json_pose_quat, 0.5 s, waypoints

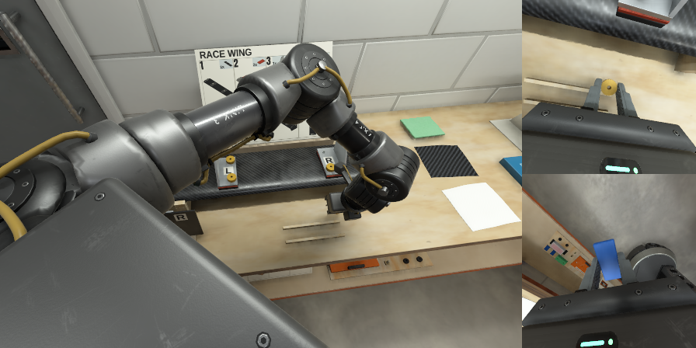R 510 -492 65, 0 0 -100, -96 -28 0, 31. L 538 83 51, 25 23 -94, 68 -74 0, 27. Base. Head 36 52. Camera 111 44 685, 50 37 -79, 59 -81 0
{"right": {"position": [0.510, -0.492, 0.065], "rotation": [0.001, 0.799, -0.601, 0.001], "gripper": 0.031}, "left": {"position": [0.538, 0.083, 0.051], "rotation": [0.062, -0.918, -0.358, -0.161], "gripper": 0.027}, "base": [0.000, 0.000, 0.000], "head": [0.634, 0.908]}

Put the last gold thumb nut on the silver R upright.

{"right": {"position": [0.510, -0.491, 0.065], "gripper": 0.001}, "left": {"position": [0.574, 0.127, 0.157], "rotation": [0.024, -0.975, -0.139, -0.173], "gripper": 0.000}}
